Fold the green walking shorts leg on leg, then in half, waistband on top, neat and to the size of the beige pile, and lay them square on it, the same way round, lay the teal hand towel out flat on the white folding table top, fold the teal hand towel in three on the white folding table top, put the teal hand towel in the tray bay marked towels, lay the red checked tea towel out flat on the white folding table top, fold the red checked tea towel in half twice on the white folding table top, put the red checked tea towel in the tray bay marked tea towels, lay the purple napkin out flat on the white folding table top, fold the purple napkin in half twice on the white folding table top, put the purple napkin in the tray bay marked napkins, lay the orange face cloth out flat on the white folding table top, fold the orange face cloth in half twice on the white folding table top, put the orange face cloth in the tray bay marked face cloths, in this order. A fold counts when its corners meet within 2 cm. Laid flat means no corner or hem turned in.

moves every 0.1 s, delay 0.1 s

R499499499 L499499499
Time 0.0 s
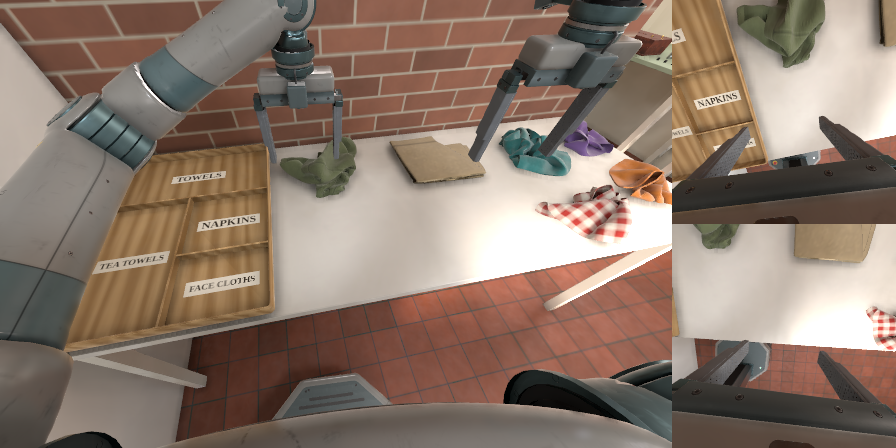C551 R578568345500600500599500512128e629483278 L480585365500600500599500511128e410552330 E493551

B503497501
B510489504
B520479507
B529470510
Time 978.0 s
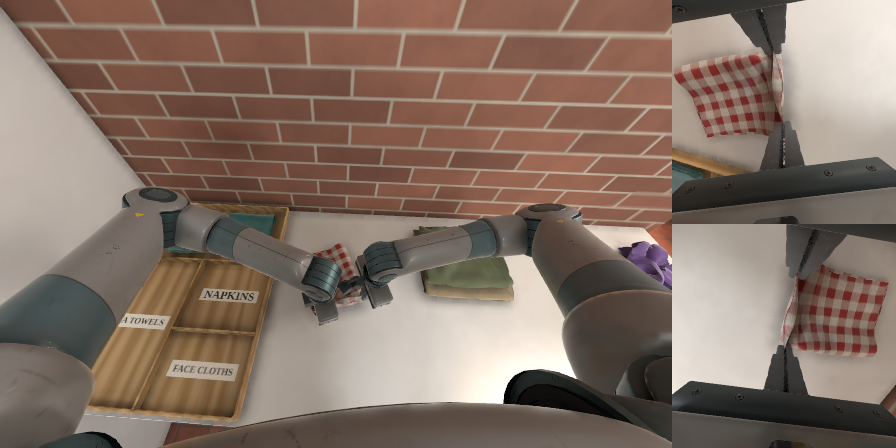C551 R519681324496599513470486594003e605599324 L487680314495599513530514406004e411589324 E493551

R493458513e497474515 L493459512
R492454516502500500500e496472515 L493454516502500501500
R492452520502500501500e497471515 L493452519502500501500
R493453522 L493453522502500501500
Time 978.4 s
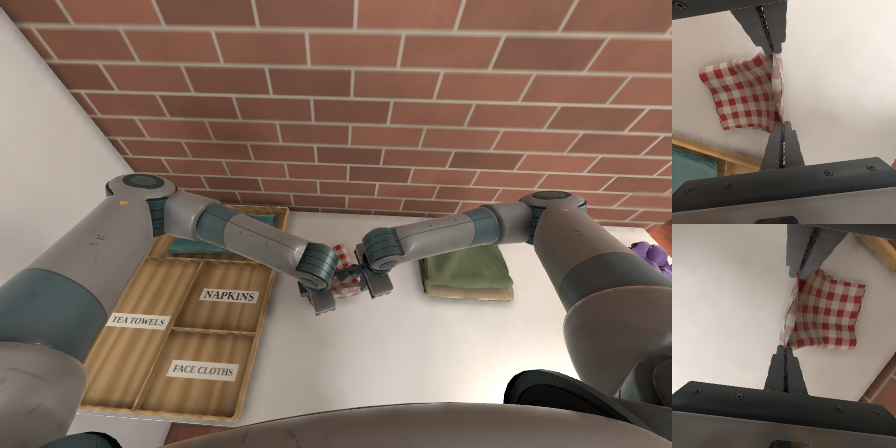C551 R518670328495599515470485594003e604593328 L485669318496599515530515406004e408581326 E493551

R493454524502500501500 L492454524502500501500
R492456526502500500500 L492455527502500501500
R491457528502500500500 L491457529502500501500
R491459530502500500500 L490460531502500501500
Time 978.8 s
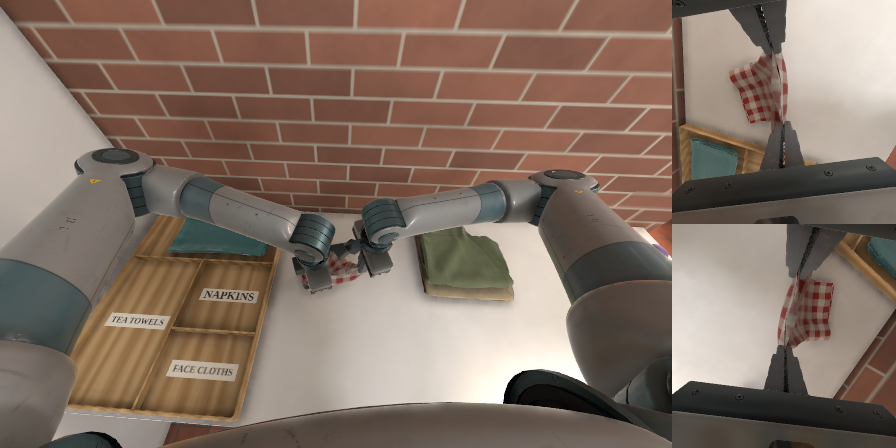C551 R515653336494598517470482594003e603581333 L483653326495598517530518406004e404567327 E493551

R490459532502500501500 L489463532502500501500
R489460531502500501500 L489462533503500501500e487468498
R488461530503500501500 L489461533e489466498
R488459529 L489458532503500501500
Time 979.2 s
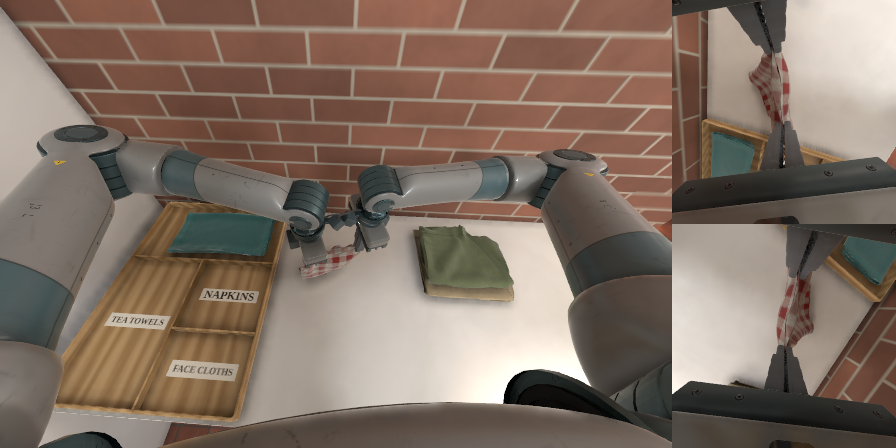C551 R512641346494598518470481593003e601573336 L480642336494598519530520407004e401557327 E493551

R488458528503500500500 L490458531
R489456528 L490455529503500501500
R490457526503500500500 L490456528
R492462522502500501500e494475505 L491462523503500501500
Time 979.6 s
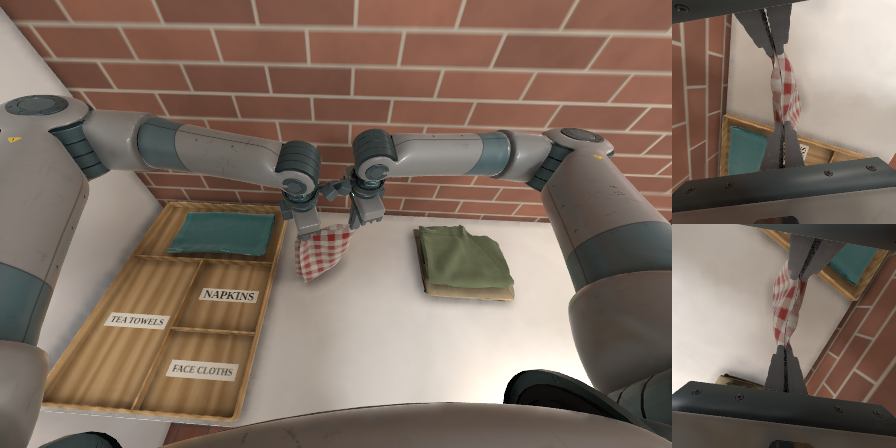C551 R509629354493598521470478593003e598566338 L477629345493598521530522407004e398548326 E493551

R494469517502500501500 L493470517
R497480511 L496480510
hold
hold
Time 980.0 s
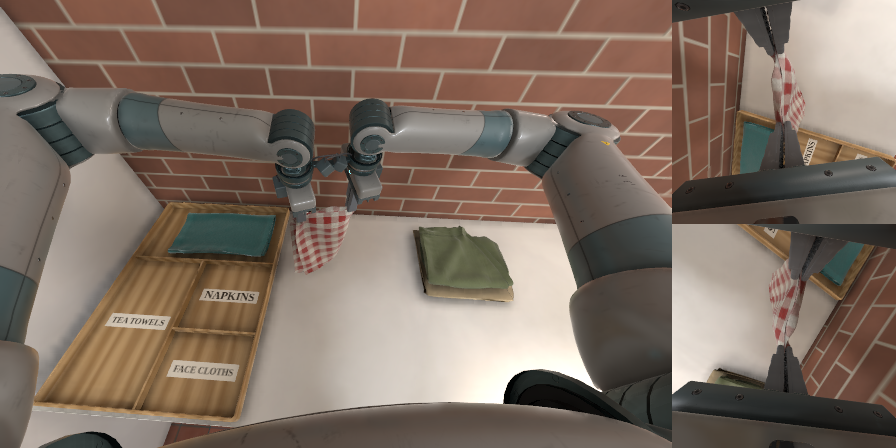C551 R507621361493597522471477593003e596561339 L475621352492597523530524408004e397543325 E493551

hold
L499499499
hold
hold
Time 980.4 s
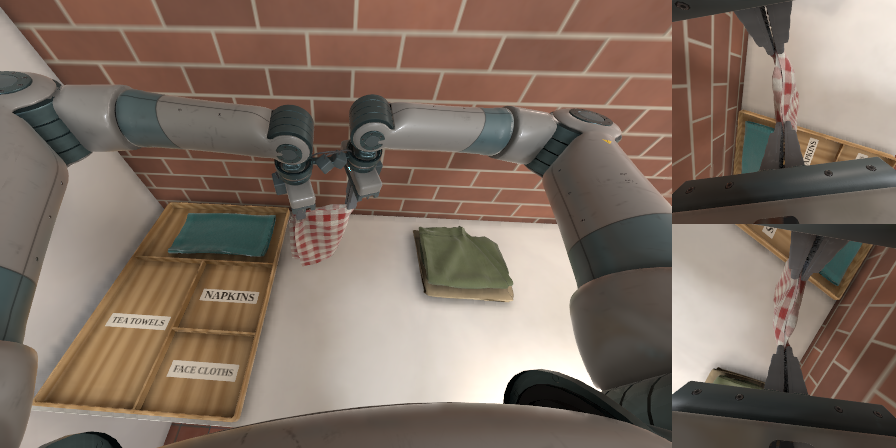C551 R507620361492597523470476593003e596560339 L474620352492597523530524408004e397542325 E493551

hold
hold
hold
hold
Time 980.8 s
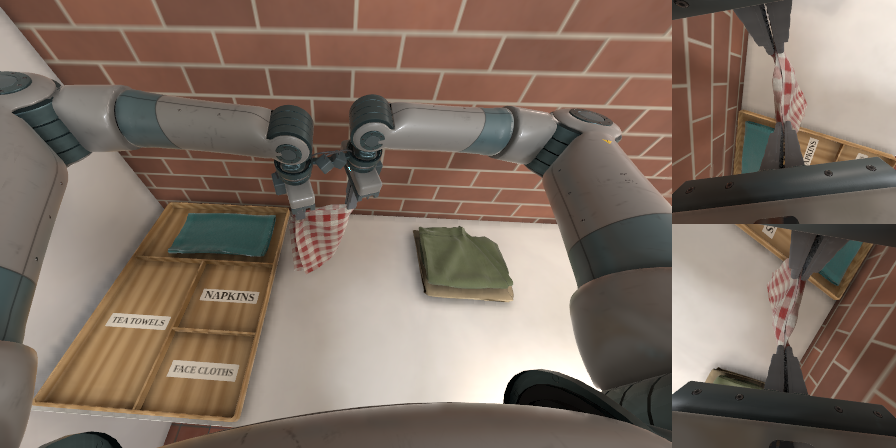C551 R507620361492597523470476593003e596560339 L474620352492597523530524408004e396542325 E493551

hold
hold
hold
hold
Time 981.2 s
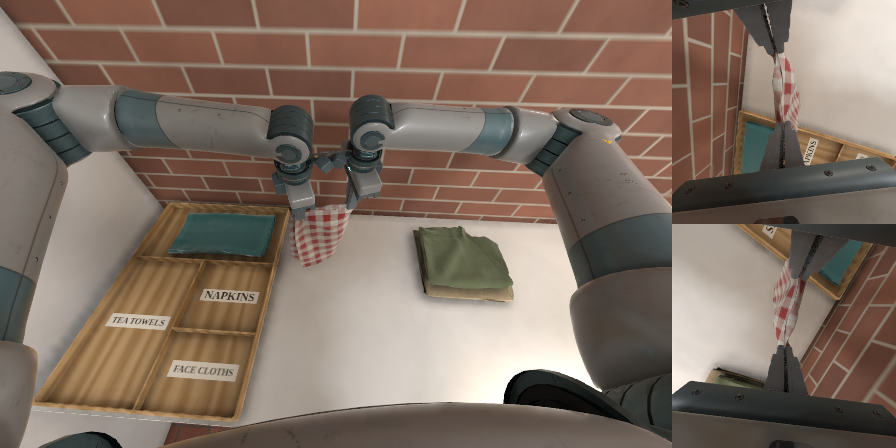C551 R507620361492597523471476593003e596560339 L474620352492597523530524408004e396542325 E493551

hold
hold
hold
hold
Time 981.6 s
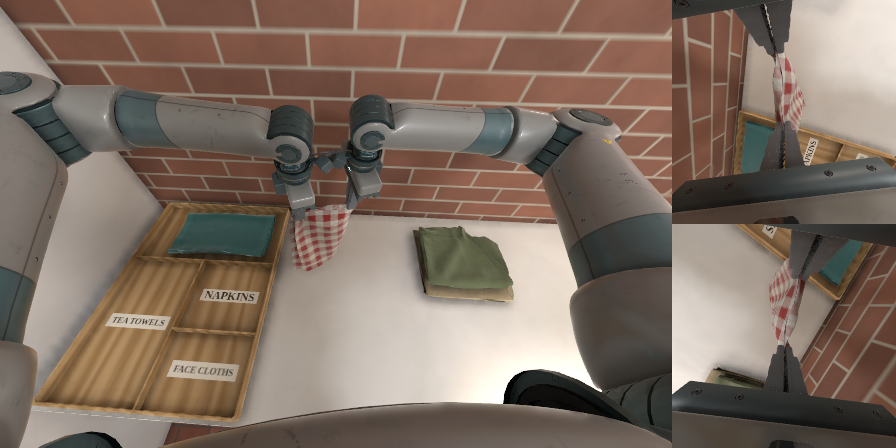C551 R507620361492597523471476593003e596560339 L474620352492597523530524408004e396542325 E493551

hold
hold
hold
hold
